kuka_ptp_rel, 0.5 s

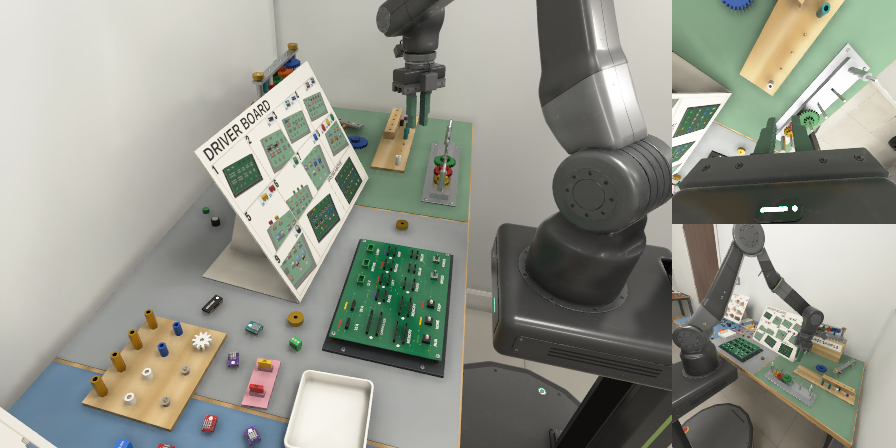R joints 43 40 86 1 63 5, 363 -363 930, -10 12 -99, -74 -67 -1, 22. Torso joints 460. Camera 305 602 1372, 20 -76 -62, -97 -26 1

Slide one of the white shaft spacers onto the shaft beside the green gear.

PTP_REL {A1 -2.56, A2 4.33, A3 3.21, A4 -0.82, A5 -15.05, A6 -12.52}
